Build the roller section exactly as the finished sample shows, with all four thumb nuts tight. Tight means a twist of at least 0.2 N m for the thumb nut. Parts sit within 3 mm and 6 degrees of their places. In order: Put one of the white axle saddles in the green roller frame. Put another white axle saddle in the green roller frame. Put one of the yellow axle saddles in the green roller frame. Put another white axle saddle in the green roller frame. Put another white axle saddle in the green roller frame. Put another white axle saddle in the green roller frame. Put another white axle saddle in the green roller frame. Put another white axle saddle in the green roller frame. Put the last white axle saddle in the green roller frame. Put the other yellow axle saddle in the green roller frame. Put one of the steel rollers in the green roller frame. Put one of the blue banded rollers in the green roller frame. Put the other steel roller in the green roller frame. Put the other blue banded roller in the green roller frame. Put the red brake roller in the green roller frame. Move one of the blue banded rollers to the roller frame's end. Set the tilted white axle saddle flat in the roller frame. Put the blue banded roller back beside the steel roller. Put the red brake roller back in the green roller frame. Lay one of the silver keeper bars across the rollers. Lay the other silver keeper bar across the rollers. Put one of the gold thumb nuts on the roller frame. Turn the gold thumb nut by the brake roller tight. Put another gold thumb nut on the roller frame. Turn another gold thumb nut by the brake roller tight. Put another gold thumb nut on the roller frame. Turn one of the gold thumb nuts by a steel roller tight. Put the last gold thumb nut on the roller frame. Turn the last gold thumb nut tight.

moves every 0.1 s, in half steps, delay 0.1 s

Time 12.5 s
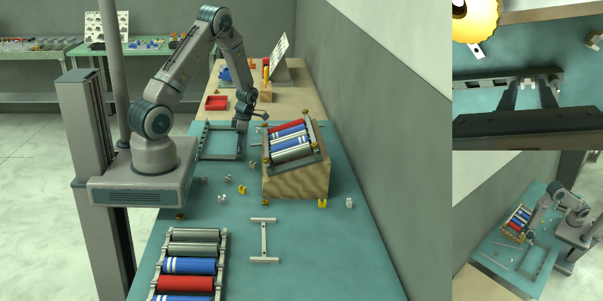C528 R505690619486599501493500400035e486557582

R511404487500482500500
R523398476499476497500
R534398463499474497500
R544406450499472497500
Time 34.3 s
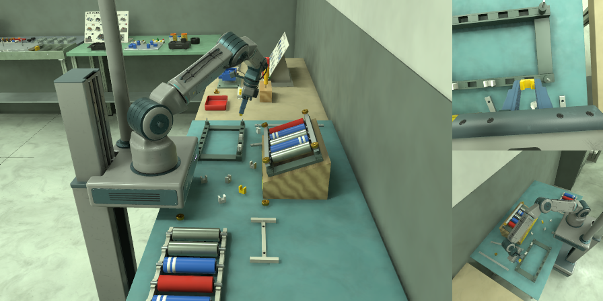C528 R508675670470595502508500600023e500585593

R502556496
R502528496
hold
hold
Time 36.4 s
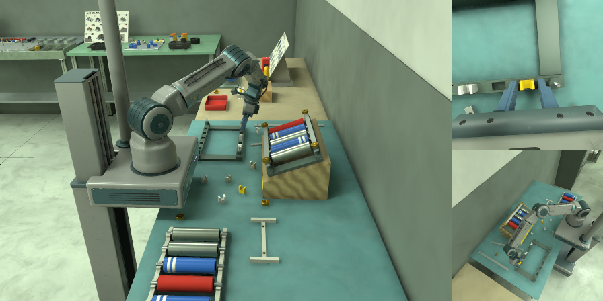C528 R509692671470595502507500600035e502595596

R500486500
R498462499
R509444500499496493500
R529440501500490482500
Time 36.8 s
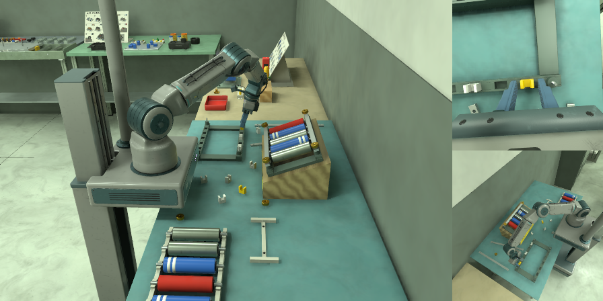C528 R509687671470596502507500600035e501593595

R547454503501486476509
R561478503499484475500
R565506503499484475500
R558528504501486476500
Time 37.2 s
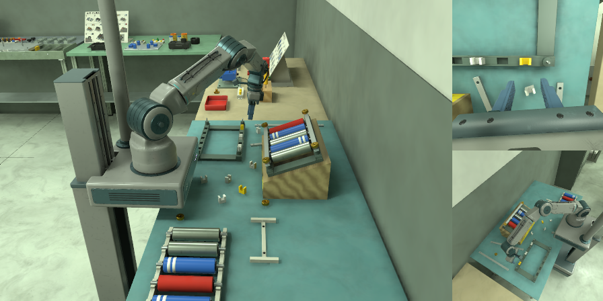C528 R520680672487599500497500600044e498587596

R543536503501488480500
R521536502502492487500
R507530499502496492500
hold
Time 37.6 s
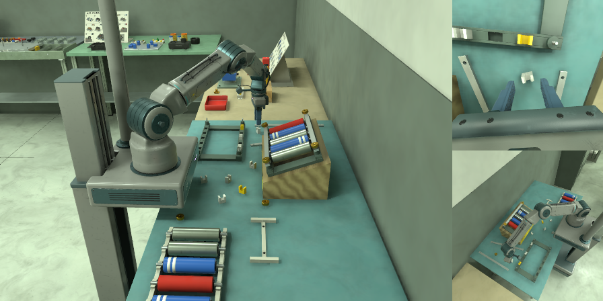C528 R528687672499600500489500599044e498591598

hold
hold
hold
R504514502500486500500
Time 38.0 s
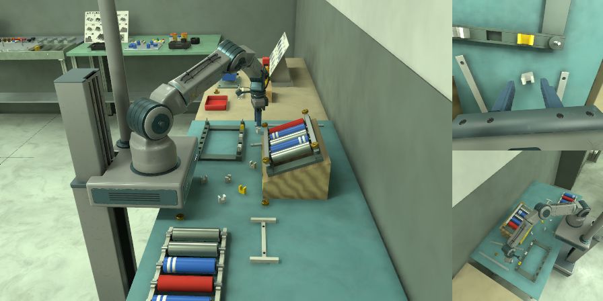C528 R528688672500600500489500599044e497591598

R504528500500472500500
R504538500499478502500
R502538501
R499528502
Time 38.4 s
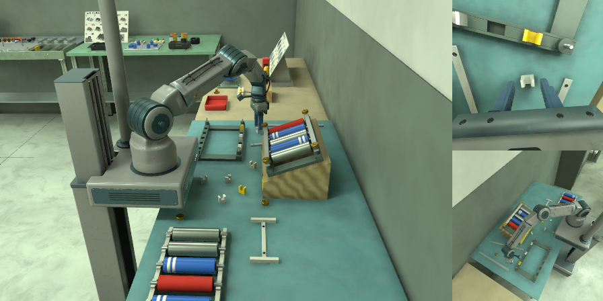C528 R528694672499600500476500597044e499595599

R500516500
hold
hold
R500500500501500498471
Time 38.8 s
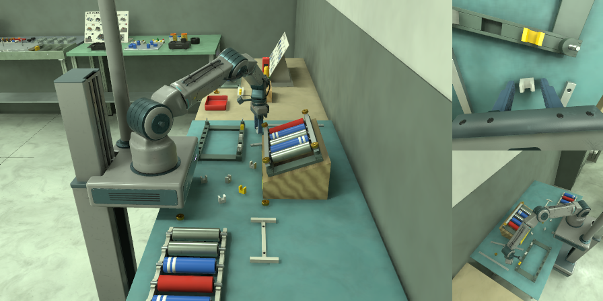C528 R528697672499600500476500597044e499598600

hold
R500498500500500500500
R500498500
hold
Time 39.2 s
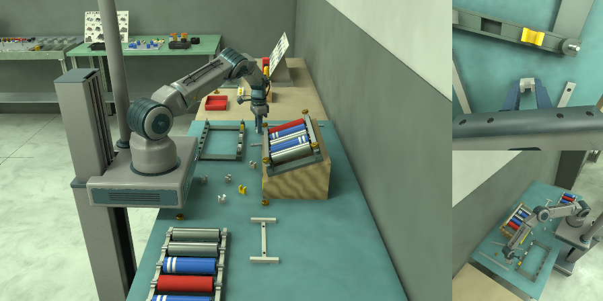C528 R528697673500600500476500597023e499598600

hold
R498472499500504500500
R495444496500508500500
R481426484500514500500
R461430470500520500500
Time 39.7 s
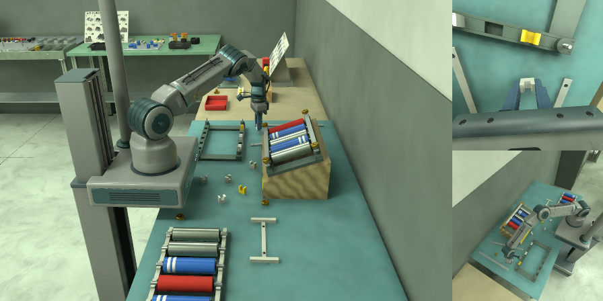C528 R528691672500600500478500598023e498594599

R442450459500526500500
R430474448499526502500
R432504449499524502500
R444526459499520502500
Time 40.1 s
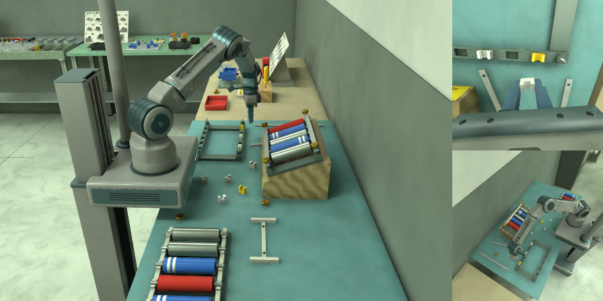C528 R517681664500600500496500600023e494576592

R463538475499514502500
R483538489500508500500
R495524496
R499508497
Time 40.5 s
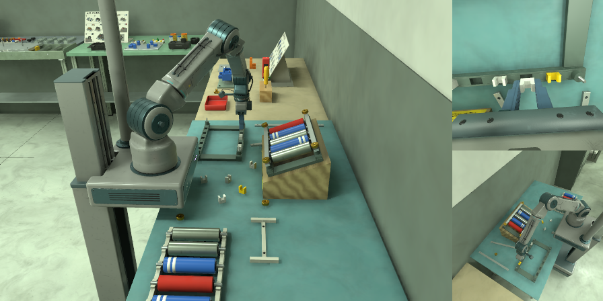C528 R508688658500600500507500600023e492573592

hold
hold
R500504500500502500500
R501510498
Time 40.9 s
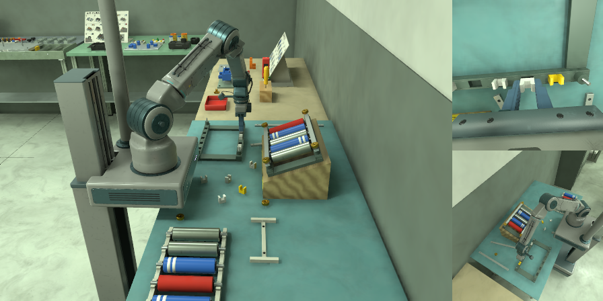C528 R508689658500600500507500600023e492573593

R499510497
R498508499
R500506500
R502508501
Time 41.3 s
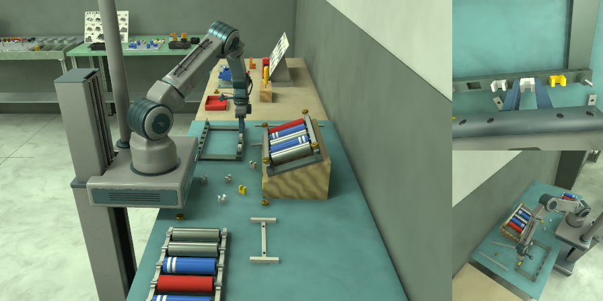C528 R508691658500600500508500600023e492574593

R500512500
R498516499
R496510498
hold
